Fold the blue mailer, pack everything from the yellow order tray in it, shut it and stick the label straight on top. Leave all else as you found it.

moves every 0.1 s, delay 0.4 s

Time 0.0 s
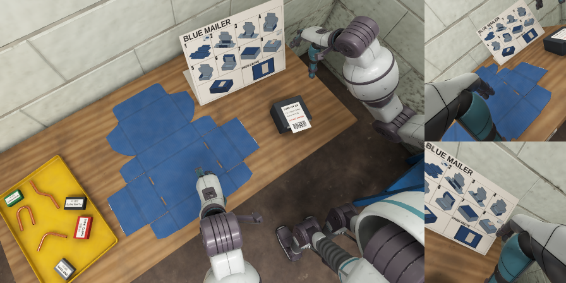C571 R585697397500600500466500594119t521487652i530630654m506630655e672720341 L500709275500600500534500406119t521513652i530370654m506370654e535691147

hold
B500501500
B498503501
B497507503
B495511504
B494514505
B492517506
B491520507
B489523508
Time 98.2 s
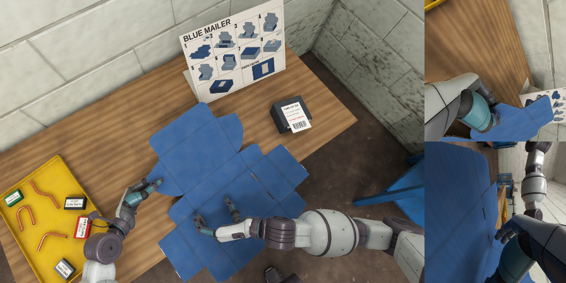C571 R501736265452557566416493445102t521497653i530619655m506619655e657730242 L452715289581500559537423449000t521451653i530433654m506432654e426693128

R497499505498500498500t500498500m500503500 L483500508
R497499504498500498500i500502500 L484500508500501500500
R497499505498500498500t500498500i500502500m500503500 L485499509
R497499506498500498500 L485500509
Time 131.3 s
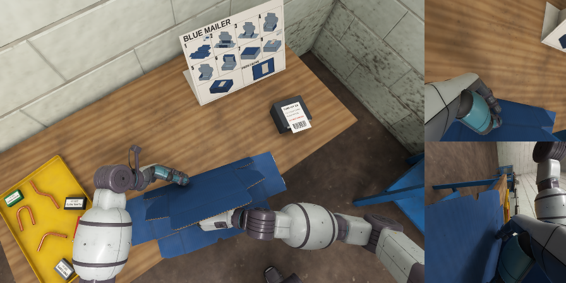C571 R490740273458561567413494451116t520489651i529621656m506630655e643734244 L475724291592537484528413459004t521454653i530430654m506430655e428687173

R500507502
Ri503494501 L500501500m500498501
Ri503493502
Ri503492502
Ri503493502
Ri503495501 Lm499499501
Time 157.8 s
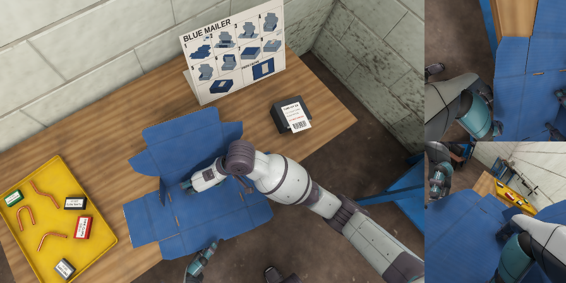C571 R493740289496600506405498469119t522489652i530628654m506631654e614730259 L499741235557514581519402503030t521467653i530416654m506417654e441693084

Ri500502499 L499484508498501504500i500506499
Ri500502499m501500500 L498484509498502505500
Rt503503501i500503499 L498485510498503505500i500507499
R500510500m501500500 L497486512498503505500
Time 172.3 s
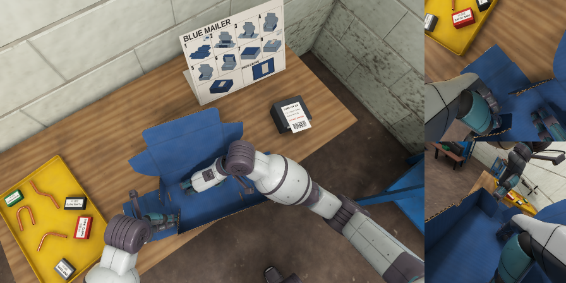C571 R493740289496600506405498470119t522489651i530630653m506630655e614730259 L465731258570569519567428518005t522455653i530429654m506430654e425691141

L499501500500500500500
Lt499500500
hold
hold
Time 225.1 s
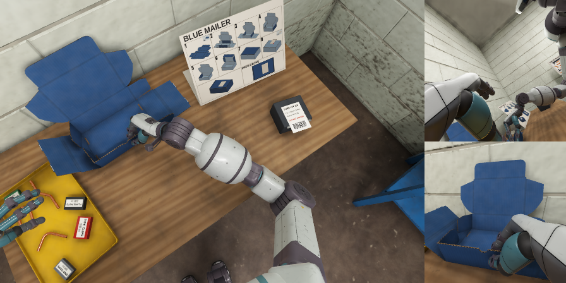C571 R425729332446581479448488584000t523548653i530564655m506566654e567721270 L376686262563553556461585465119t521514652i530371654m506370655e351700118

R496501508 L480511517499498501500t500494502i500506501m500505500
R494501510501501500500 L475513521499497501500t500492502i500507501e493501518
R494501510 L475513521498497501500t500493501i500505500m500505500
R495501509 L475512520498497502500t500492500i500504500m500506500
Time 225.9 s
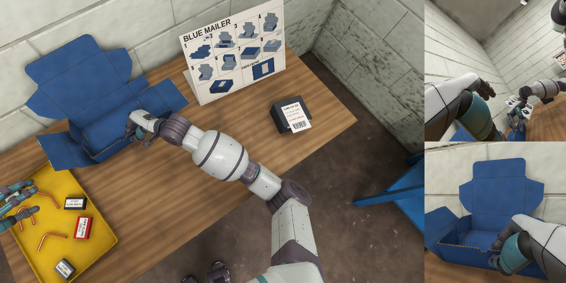C571 R423729336446581480449487585000t523548653i530564655m506566654e563721272 L364692272560555558460583461105t522503654i530380655m506376655e348701128

R494501509 L481517527498496502500t500491500i500508500m500505500e496503524
R495501509500501500500 L482517528498496502500t500489500i500510500m500505500
R495501509 L482516528499496502500t500489500i500511500m500506500
R494501509501501500500 L482516527499497502500t500489500i500511500m500509500e498502526
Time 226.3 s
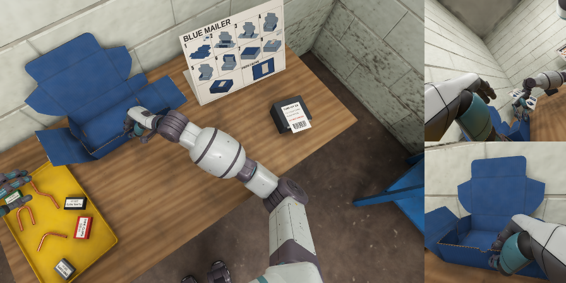C571 R421729339445581481450486586000t523548653i530564655m506566654e561720273 L355697281557558559460582458092t522499653i530386655m506388655e347701135

R494501510 L481516527498497502500t500490500i500505500m500511500
R495501509501501500500 L481517528498496502500t500491500i500505500m500511500
R495501509 L483517529498496502500t500491500i500506500m500505500
R495501510500501500500 L486518531t500492500i500509500m500505500
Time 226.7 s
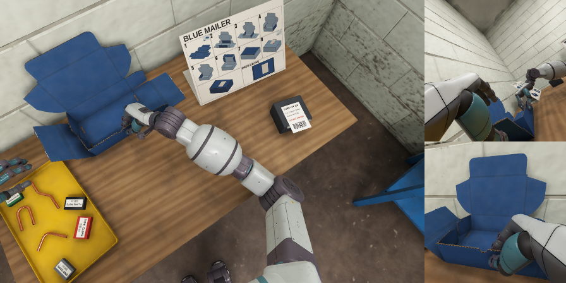C571 R418729343445581481451486586000t523548653i530564655m506566654e558720274 L347705293553560560461580455070t521487653i530398655m506396655e346703147

R494501511 L487520533t500497500i500506500m500506500e503501537
R494501510501501501500 L488522536t500497500i500506500
R495500509 L490520534t500497500i500506500m500506500
R497500505500501500500 L495512521t500496500i500506500m500505500
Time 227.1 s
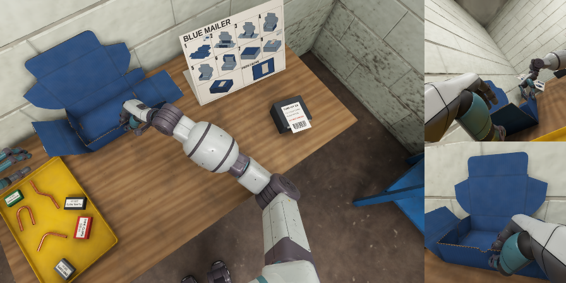C571 R416729347445581482452486586000t523548653i530564655m506566654e555719276 L339712305549562561461578451049t521476653i530406655m506407655e346704160

Lt500495500
L499500499t500496499i500503499m500502499
L500500499t500491498i500506499m500503499
Lt500499500i500500499m500500499
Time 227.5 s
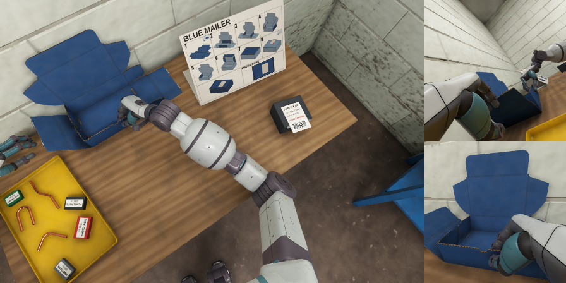C571 R414729351444581483453485587000t523548653i530564655m506566654e551719278 L335721320549562561461578451036t522471654i530415655m506415655e349705180

Li500498500m500499500
R500501501
R500501501
Rt504528488i498479490m500492496
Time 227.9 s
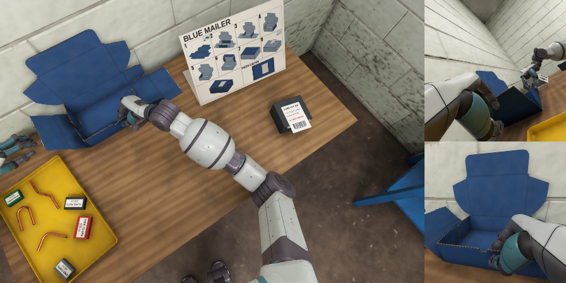C571 R414729351444581483453485587000t523548653i530564655m506566654e551719278 L335721320548563561461578451025t522464652i530420654m506418654e349705180

hold
hold
R500502501 L509500500
R500503500 L518500500
R500504500 L522500500e503505490
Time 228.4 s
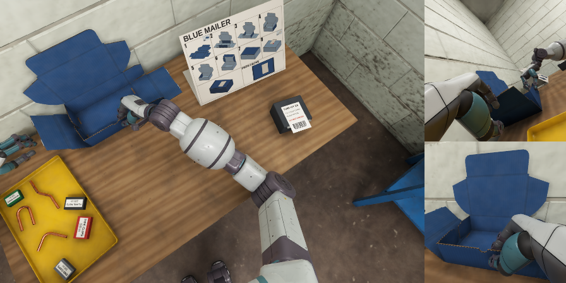C571 R414729351444581483453485587000t523548653i531564655m506566654e551719278 L335721320548563561461578451030t521467653i530417654m506416654e349705180

R500505500 L520499501t500502500i500499501
R500505500 L519498502501501500500
L519496504501502499500t500502500i500498500m500498500
L517493508501502499500t500503500i500498500m500497501
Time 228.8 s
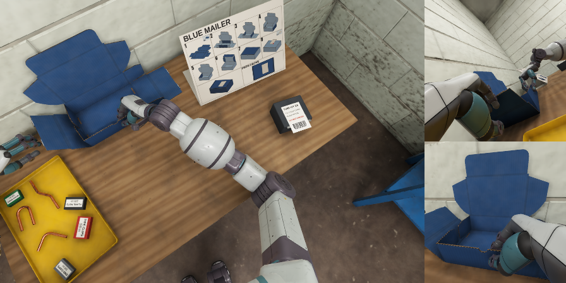C571 R414729351444581484453485587000t523547653i532564655m506566654e551719278 L341721320548563561461578451030t521467653i530417654m506416654e350706177

L516493510500502499500t500501500i500499500m500498501
L516493511500503499500t500504500i500496500m500496500e500499509
L516494512t500501500i500499500m500499500
L516495513501502500500t500504500i500496500m500496500
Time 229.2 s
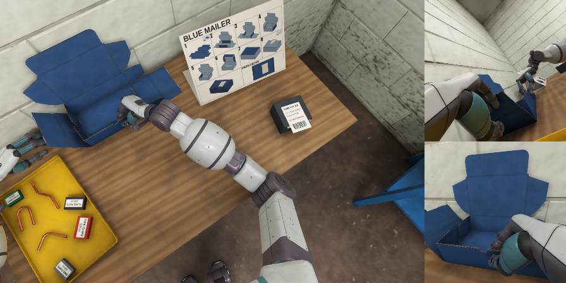C571 R414729351444581484453485587000t523548653i532564655m506566654e551719277 L349719321550562561460578452034t521469653i530415655m506415654e351708176

L516496513501503500500t500501500i500499500m500499500
L516497513500503500500t500504500i500496500m500495500
L516499513500503500500t500501500i500499500m500498500
Ri497478489 L516502512500503500500t500504500i500496500m500496500
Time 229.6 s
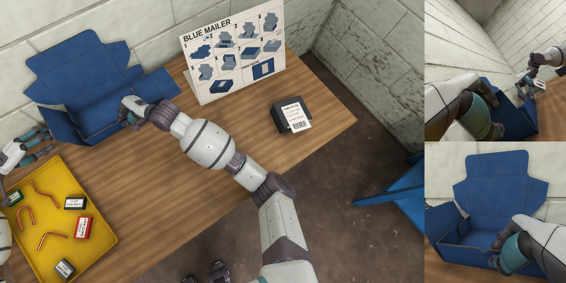C571 R414729351444581484453485587000t523548653i532564655m506566654e551719278 L356716326552561559459579454039t521472653i530412655m506412655e352708181

L515503512499504500500t500501500i500498500m501500500e502497514
L515503513499504501500t500504500i500494500m500497500
Ri498479490 L515504513499504501500t500501500i500497500m500499500
L515506513498504501500t501504500i500494500m500496500
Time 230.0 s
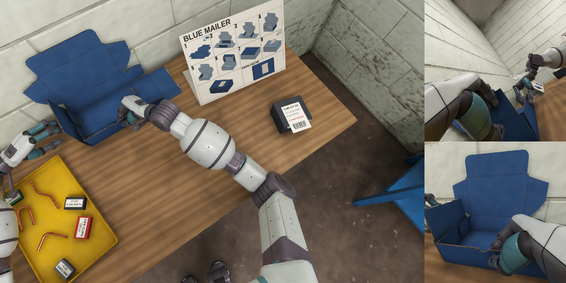C571 R414729351444581484453485587000t523548653i532564655m506566654e551719278 L363715330555561557457579456044t521474653i530410655m506409655e354709185

L515507513498504503500t501501500i500496500m500499500
Rt503528488i497478489 L514510513496505505500t500505500i500492500m500496500
L512511512495506506500t500507500i500489500m500494500
L507508508496504504500t500510500i500485500m500491500
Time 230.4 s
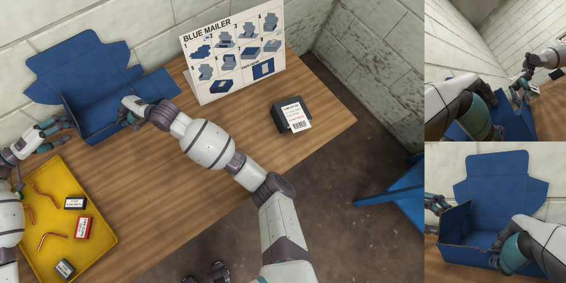C571 R414729351444581484453485587000t523547653i532564655m506566654e551719278 L370717336558563552454578458050t521477653i530407654m506406655e356708194

Ri500480490 Lt500510500m500488500
Li500497500m500490500
Ri501481491 Li500502500m500492500
Lm500495500
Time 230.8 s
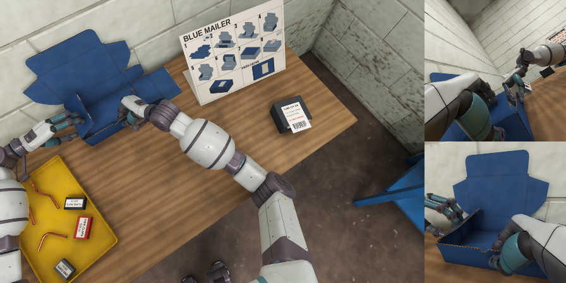C571 R414729351444581484453485587000t522548653i528564654m506566654e551719278 L374720339557568545446573458062t521483653i530398654m506402654e356705200

hold
Ri503482492 Lt500499500i500502500
L501502502498501503500t500499500i500501500
L503504504495502506500t500495500i500504500m500502500
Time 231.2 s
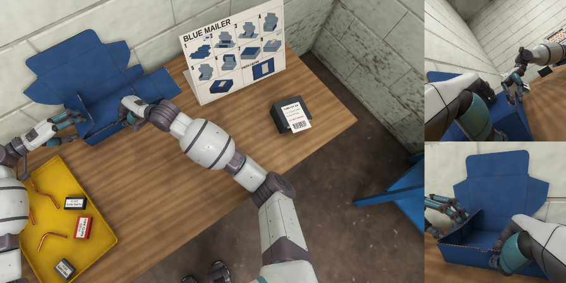C571 R414729351444581484453485587000t522548652i526564654m506566654e551719278 L375721339557569544445572457079t521491653i530392654m506390654e356705201

Rt502528488i499479490 L504505505494502508500t501487500i500509500m500505500
L504505505494502509500t501480499i500513500m500508500e491485507
L503505505494502509500t501477497i500517499m500509499
L502505504493502509500t501485498i500512499
